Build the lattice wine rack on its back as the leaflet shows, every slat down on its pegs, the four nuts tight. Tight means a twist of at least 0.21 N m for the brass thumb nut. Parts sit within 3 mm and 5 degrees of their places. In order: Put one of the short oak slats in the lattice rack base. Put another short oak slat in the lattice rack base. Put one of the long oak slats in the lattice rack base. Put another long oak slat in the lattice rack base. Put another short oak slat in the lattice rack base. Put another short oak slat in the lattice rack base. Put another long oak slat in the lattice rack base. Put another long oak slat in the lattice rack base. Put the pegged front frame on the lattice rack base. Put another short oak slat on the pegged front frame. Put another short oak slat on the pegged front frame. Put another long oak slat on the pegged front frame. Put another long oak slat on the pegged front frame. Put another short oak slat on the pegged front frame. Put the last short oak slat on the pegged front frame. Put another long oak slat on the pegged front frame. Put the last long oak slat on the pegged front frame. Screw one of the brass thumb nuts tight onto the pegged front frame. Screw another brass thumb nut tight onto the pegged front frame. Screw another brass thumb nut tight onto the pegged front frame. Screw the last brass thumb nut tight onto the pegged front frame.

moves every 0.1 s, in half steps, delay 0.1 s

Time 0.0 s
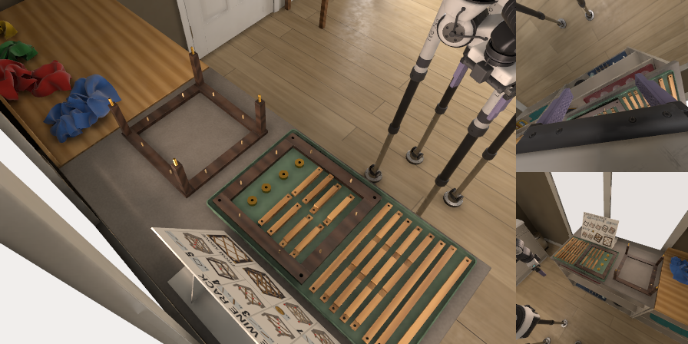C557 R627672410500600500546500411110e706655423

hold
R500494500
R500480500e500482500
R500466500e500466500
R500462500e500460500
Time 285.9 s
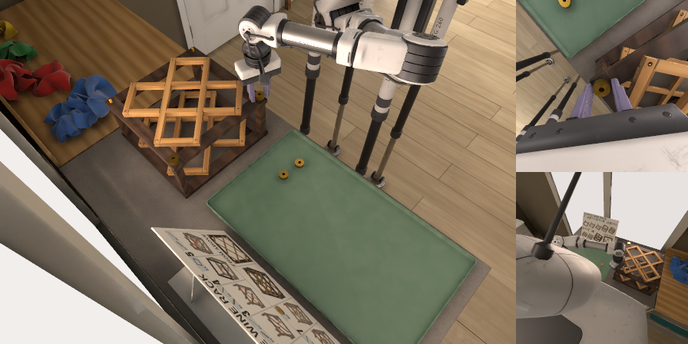C557 R498694438500600500409500458027e581632403

hold
R499500499500508500500
R499500499500550500500e493530487
R500502500500594500500
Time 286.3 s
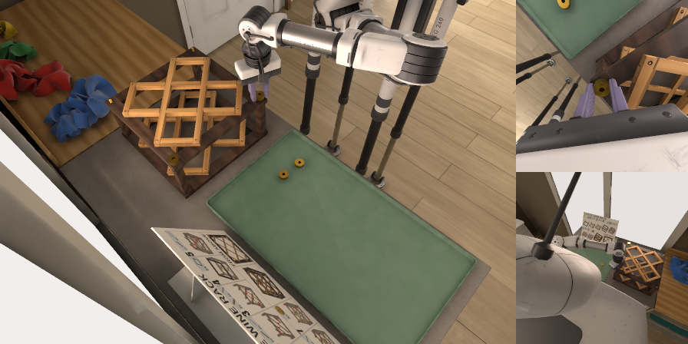C557 R498694438500600500407500464026e581632402

R500502500500614500500
R500502500499620501500e486562480
R499502501499622501500
R497502500500620500500e486546486
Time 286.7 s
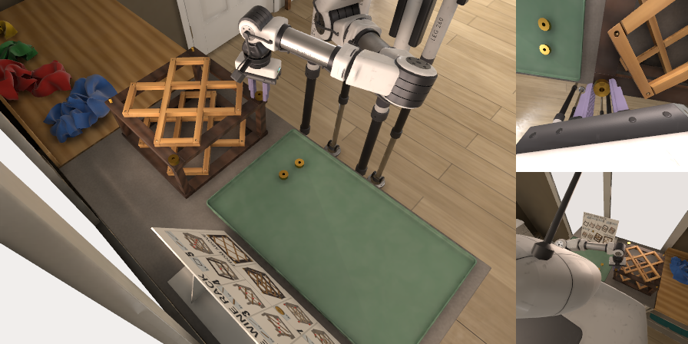C557 R498694438500600500411500547026e579644398

R497502500500620500500e494518494
R499502501500620500500e497510497
R499502501500620500500e499504499
R499502501500622500500e501494501
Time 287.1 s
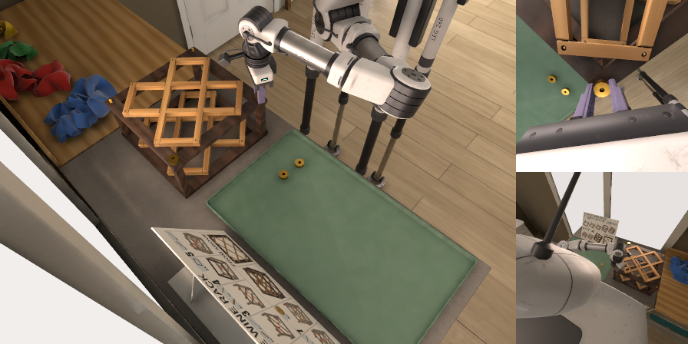C557 R498694438500600500481500598025e577650396

R499502501500622500500e500500500
R499502501500620500500e497502500
R499504501500620500500e496506499
R499504501500620500500e497502500
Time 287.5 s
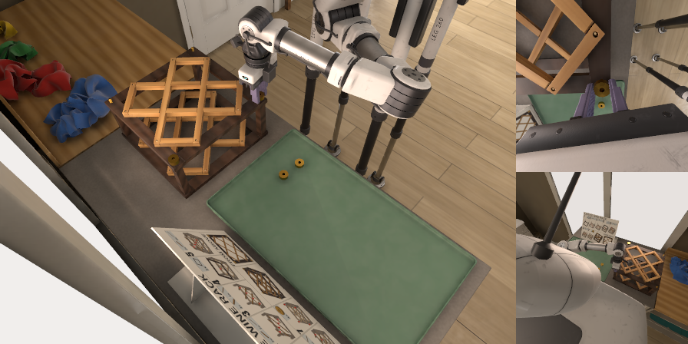C557 R498694438500600500565500576025e577649397

R499504501500620500500e494504500
R499502501500622500500e497492503
R499502501500622500500e496506499
R499502501500620500500e497500500
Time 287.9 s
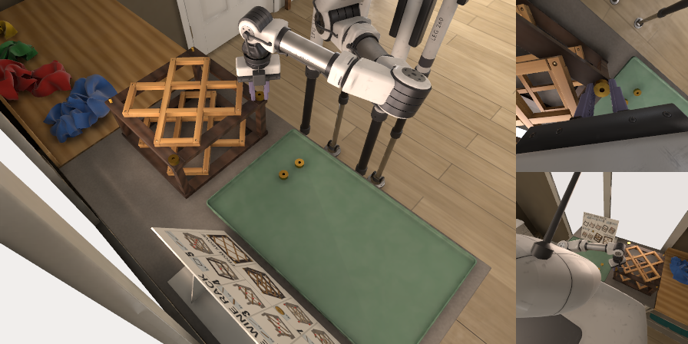C557 R498694438500600500600500496025e577649397

R499502501500620500500e496496501
R497502503500620500500e499490501
R499502501500620500500e494502500
R499502501500622500500e497500500
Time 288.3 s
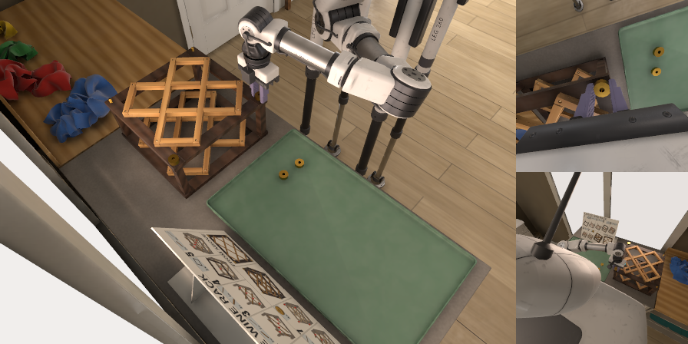C557 R498694438500600500560500420025e577649397

R499502501500622500500
R499502501500612500515e489534491
R499502501500570500510
R499502501500526500500
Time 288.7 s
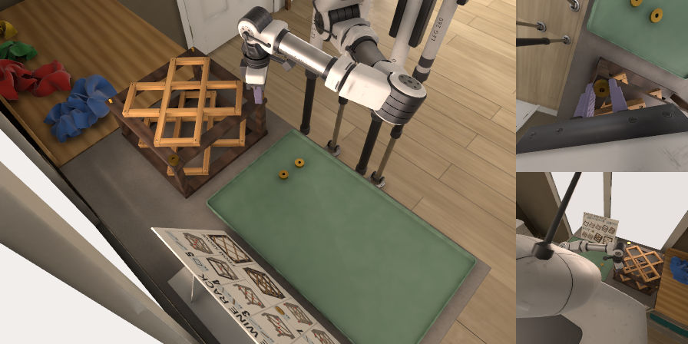C557 R498694438500600500481500402025e576653396

hold
hold
hold
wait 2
R500500500500450500500
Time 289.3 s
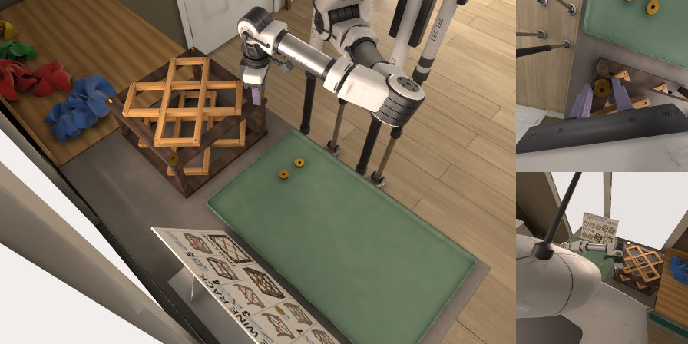C557 R498695438500600500476500403035e575654395

R500500500500400500500
R501500501500384500500
R501500501500382500500
R500498500500380500500e515440519
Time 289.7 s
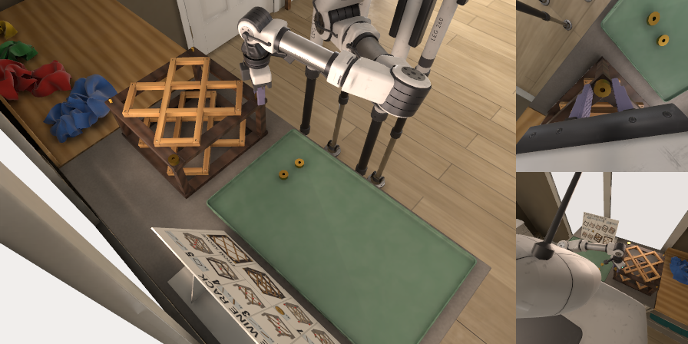C557 R498695438500600500534500406035e577648397

R499498499500382500500
R500498500500382500500
R500500500500380500500e507462516
R500500500500380500500e507476510
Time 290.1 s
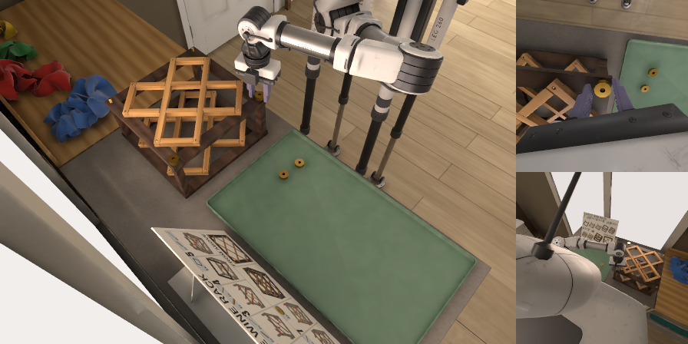C557 R498694438500600500595499468035e580635401

R500498500501382501500e503498503
R500498500500382500500e500506497
R500500500500382500500e500502500
R500500500500382500500e501504499
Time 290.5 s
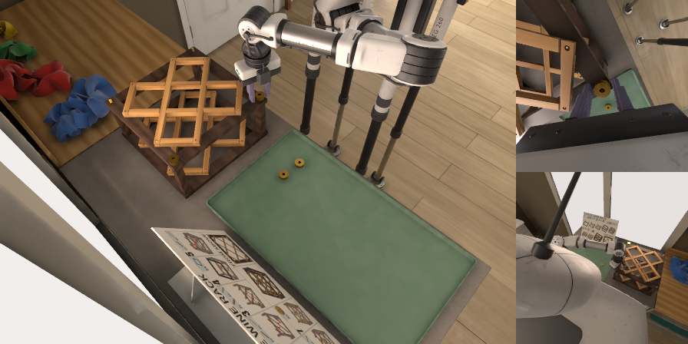C557 R498694438500600500584500554035e581633402

R500500500500380500500e501504499
R500500500500380500500e500502500
R500500500500382500500e500502500
R500500500500382500500e503492503
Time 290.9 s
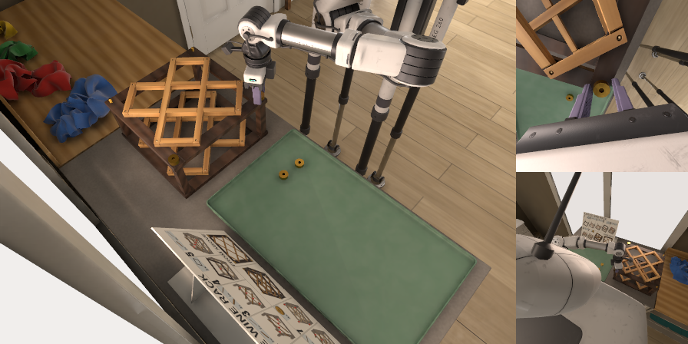C557 R498694438500600501510499600035e581633402

R500500500500380500500e500500500
R500500500500380500500e499506499
R499500499500382500500e500500500
R500500500500382500500e500500500
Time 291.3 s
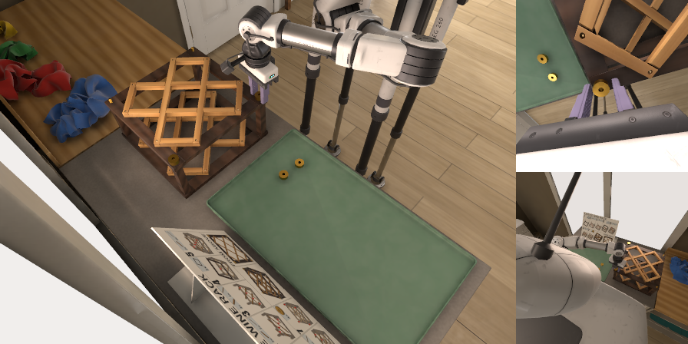C557 R498694438500600501428499570035e581633402

R500500500500380500500e499492504
R500500500500380500500e499498501
R500500500500390500465e500488506
R500500500500432500500
